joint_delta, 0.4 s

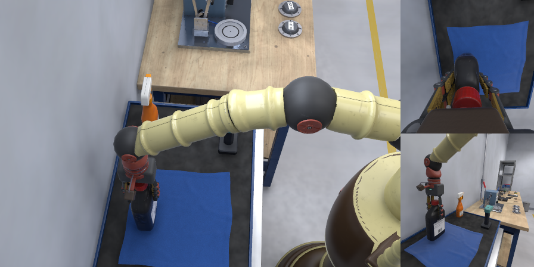R joints -47 39 27 56 0 57 91, 540 542 152, 0 0 -100, -71 -71 0, 57. Torso joints 430. Camera 25 773 1344, 40 -35 -85, -64 -77 1

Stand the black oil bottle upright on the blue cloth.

R499506502498501493499490
